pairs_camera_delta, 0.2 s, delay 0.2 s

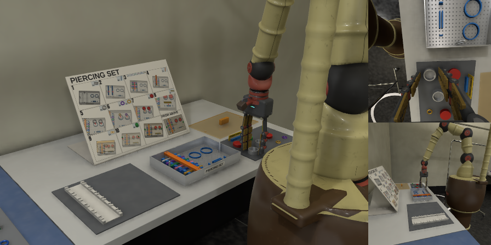R 241 81 1354, -2 93 37, -68 -29 68, 52. Base. Camera 605, 2 -93 -37

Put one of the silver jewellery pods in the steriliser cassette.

position x=+0 y=+0 z=+0 rotation rx=+0.1 ry=+0.0 rz=+0.0 grip=-22
